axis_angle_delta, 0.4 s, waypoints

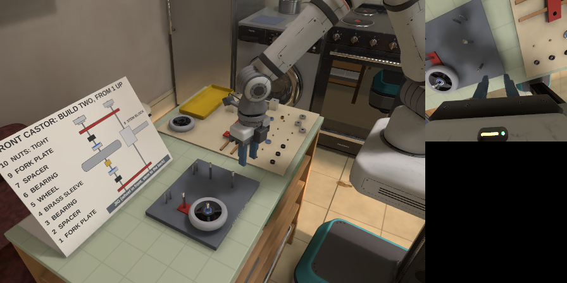R 407 382 909, 0 0 -100, -16 -99 0, 34. Camera 87 975 1453, 48 -65 -59, -80 -59 -1

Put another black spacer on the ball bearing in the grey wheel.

position: -0.6 -15.1 -2.1; rotation: -0.02 0.02 -1.00 11.8; gripper: 3.0
